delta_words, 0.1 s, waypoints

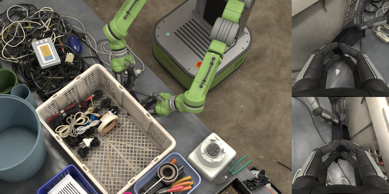R -58 1738 820, 17 80 -58, -82 -21 -53, 0, tips 18 -6 147, 18 5 147, -18 6 147, -18 -8 149. L 9 1759 742, -75 64 17, 24 2 97, 0, tips 18 1 146, 18 -12 150, -18 -5 148, -18 5 148. Camera 1795, 1 91 41, 100 -1 0

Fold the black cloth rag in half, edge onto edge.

R left 7 down 3 away 1 tipnear 6 cw 3 tipleft 5 open 15t500490500i500511500m500511499r500491498 L right 0t500485493i500529485m500523487r500477487
